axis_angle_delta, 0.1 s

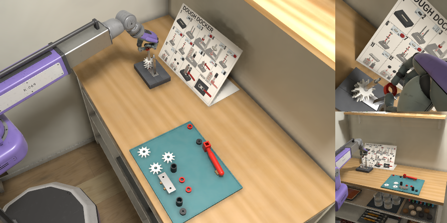R 801 -47 165, -7 3 -100, 96 -26 -7, 2, tips 18 31 104, 18 63 105, 7 33 76, -8 29 69, -17 31 61. Base. Camera 29 -940 1172, 45 44 -78, 70 -71 0

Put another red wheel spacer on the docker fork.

position: 1.7 1.3 -0.2; rotation: 0.29 -0.96 0.04 0.2; gripper: 0.0; thumb: 0.0 0.2 -0.1; index: 0.1 -0.2 -0.1; middle: 0.0 0.0 0.0; ring: 0.0 0.0 -0.1; little: 0.0 0.0 0.1
